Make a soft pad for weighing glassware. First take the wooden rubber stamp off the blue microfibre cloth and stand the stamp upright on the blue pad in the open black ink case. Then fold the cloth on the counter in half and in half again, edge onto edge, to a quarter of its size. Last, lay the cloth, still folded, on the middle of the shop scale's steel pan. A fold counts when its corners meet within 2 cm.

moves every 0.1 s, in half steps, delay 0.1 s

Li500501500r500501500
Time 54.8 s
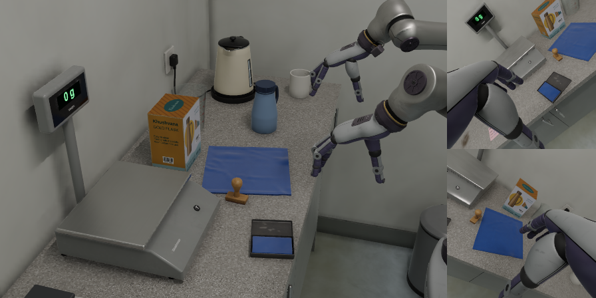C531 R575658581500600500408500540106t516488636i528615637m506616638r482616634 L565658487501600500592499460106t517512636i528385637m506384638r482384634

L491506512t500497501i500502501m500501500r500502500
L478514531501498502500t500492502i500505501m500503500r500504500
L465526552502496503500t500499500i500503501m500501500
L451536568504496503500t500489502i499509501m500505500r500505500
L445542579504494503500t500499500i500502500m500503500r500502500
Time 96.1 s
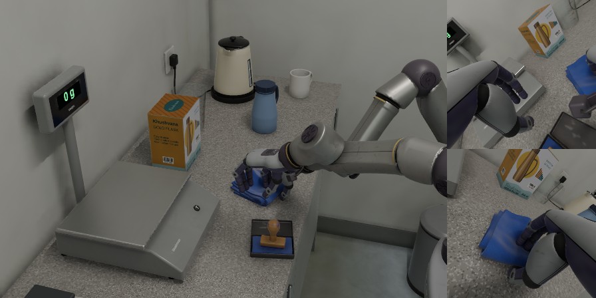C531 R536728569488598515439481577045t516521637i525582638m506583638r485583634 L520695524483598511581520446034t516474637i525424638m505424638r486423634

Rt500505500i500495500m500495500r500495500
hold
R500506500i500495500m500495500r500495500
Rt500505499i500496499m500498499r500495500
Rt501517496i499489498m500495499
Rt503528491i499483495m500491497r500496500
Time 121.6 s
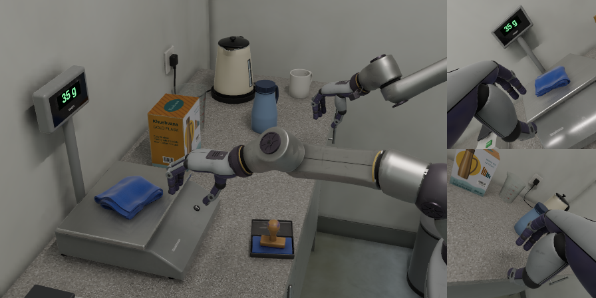C531 R576693610488598512430483569045t516521637i525582638m506582638r485583634 L484676492465593513587537468056t517485637i526413638m506412638r485412634

L536500455496506489500
L519500476
hold
L500502500499500498500
hold
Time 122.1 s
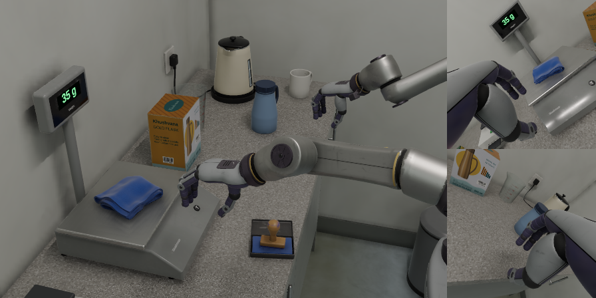C531 R576693610488598512430483569045t516521637i525582638m505582638r485583634 L490676483471595512588531463056t517485637i526413638m505412638r485412634

hold
Li500499500
Lt517491501i501488500m500495501r500499500
Lt545470493i503466495m500474503r499486501
Lt558445476i506446482m500445494r496461496
Lt542428457i506448475m500436483r494441482
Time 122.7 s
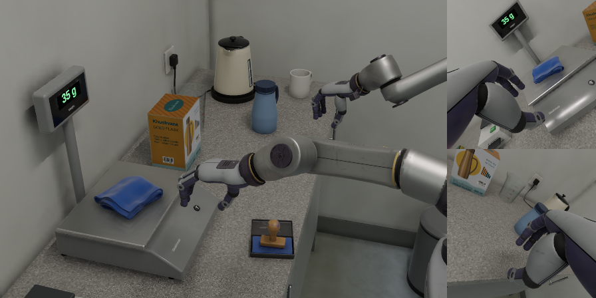C531 R576693610488598512430483569045t516521637i525582638m505582638r485583634 L490676483472595512588530463059t548469636i528391636m506397641r484404634

Lt501426449i504463474m500450477r495448477
Li502483485r497470481
Lt483476483i501492491m500489490r499489490
Lt493494497i500496496m500491491r499493492
L497502504t497498500
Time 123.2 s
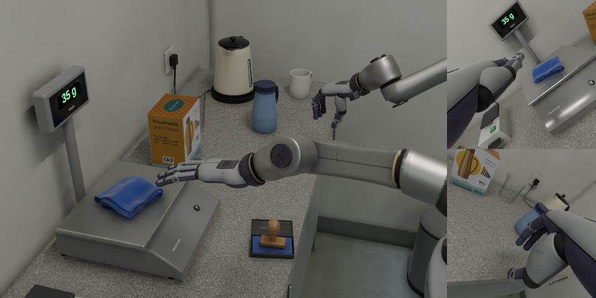C531 R576693610488598512430483569045t516521637i525582638m505582638r485583634 L490676483472595512588531463031t563387581i533343608m506335617r478345611

L486512519501500502500t498500502
L472524536503498505500t499499500
L460534552504498507500i500499499m500499499
L453540560502498508500i500499498m500501500
L449544565503496510500
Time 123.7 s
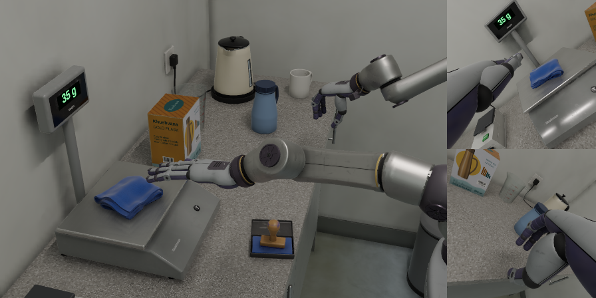C531 R576693610488598512430482569045t516521637i525582638m505582638r485583634 L483682492468594513587534465034t561386582i534341605m506329610r478340606

L451544564506496510500
L449546565505498509500
L446548564503498510500m500499500
L449544560504496511500
L451544560506496510500
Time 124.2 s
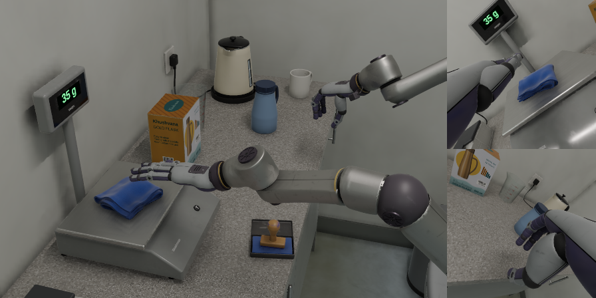C531 R576693610488598512430482569045t516521637i525582638m505582638r485583634 L470694510460591514585542469035t561386582i534340604m506330611r478340606

L455540550505498509500
L459538537m500499499
L464538525502500503500m500501500
L465540519
L469536510m500501500
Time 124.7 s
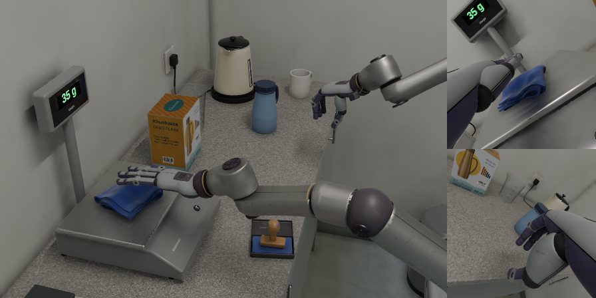C531 R576693610488598512430482569045t516521637i525582638m505582638r485583634 L458706521456588516583547471035t561386582i534340604m506330611r478340606

L475532509
L484528504
L493522504
L496518500m500500501
L498520501
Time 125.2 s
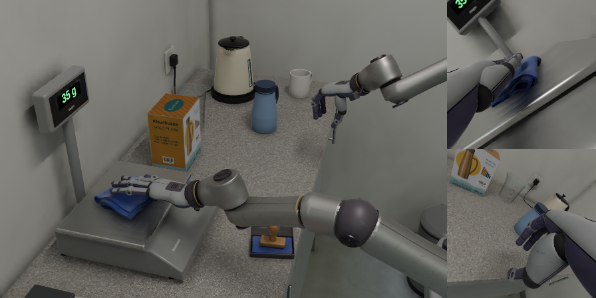C531 R576693610488598512430483569045t516521637i525582638m506582638r485583634 L454714522455588516583547471034t561386582i534340604m505330610r478340606

L499520498m500499500
L500518500
hold
hold
Lm500500499
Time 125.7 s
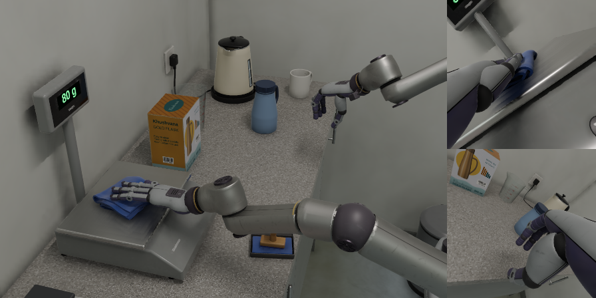C531 R576693610488598512430483569045t516521637i525582638m505582638r485583634 L454717522455588516583548471035t561386582i534340604m506329610r478340606

hold
hold
L498478501500498500500
L498454501
L507444501
L519446494
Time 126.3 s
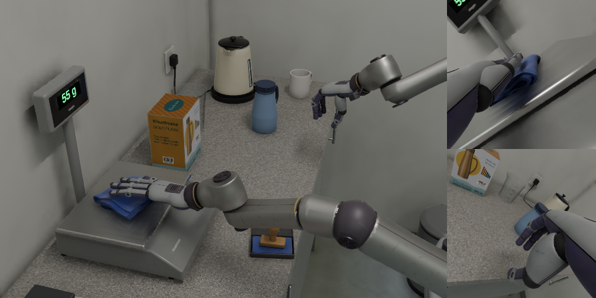C531 R576693610488598512430483569045t516521637i525582638m506582638r485583634 L453713522455588516583548472035t561386582i534340604m505329610r478340606

L548446483498498501500
L573450471
L582452454499500498500
L581460439499502494500
L575466429498504492500
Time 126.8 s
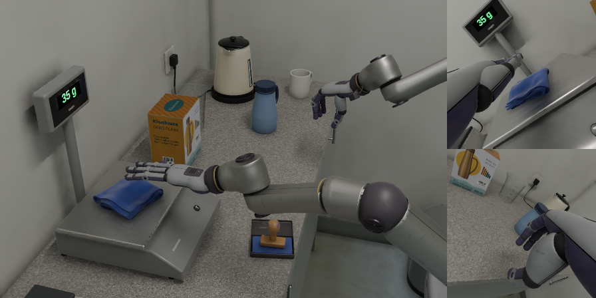C531 R576693610488598512430483569045t516521637i525582638m506582638r485583634 L467698516454588515583548472035t561386582i534340604m506329610r478340606

L567472424498504492500
L563474417497502490500
L562474415497502490500
L562476415497502490500
L559482417497502490500
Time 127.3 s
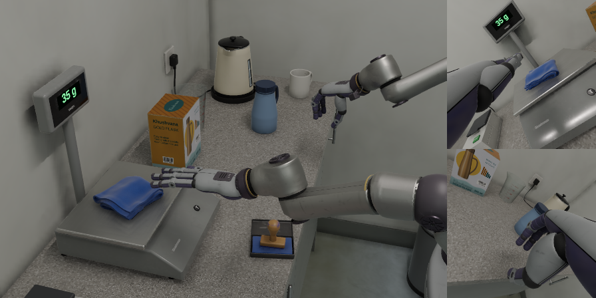C531 R576693610488598512430483569045t516521637i525582638m506582638r485583634 L486689495460591514585542469035t561386582i534340604m506329610r478340606

L549486432498502492500
L536490450499502494500
L519496473
hold
hold
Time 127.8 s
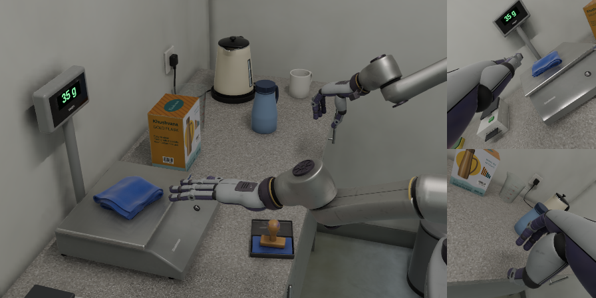C531 R576693610488598512430483569045t516521637i525582638m505582638r485583634 L497685479465593514587537468035t561386582i534340604m506329610r478340606

hold
hold
hold
hold
hold
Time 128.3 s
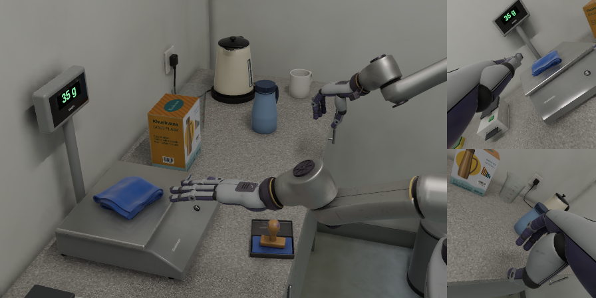C531 R576693610488598512430483569045t516521637i525582638m505582638r485583634 L497686479465593513587537468035t561386582i534340604m506329610r478340606

hold
hold
hold
hold
hold
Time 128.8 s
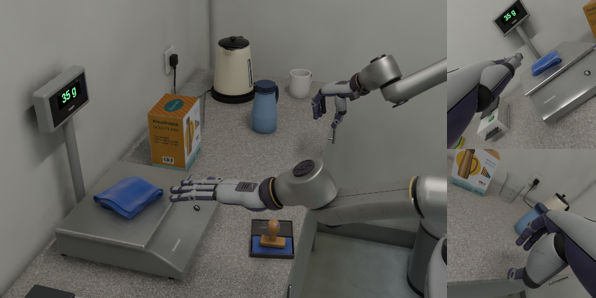C531 R576693610488598512430483569045t516521637i525582638m506582638r485583634 L497686479465593513587537468035t561386582i534340604m506329610r478340606

done
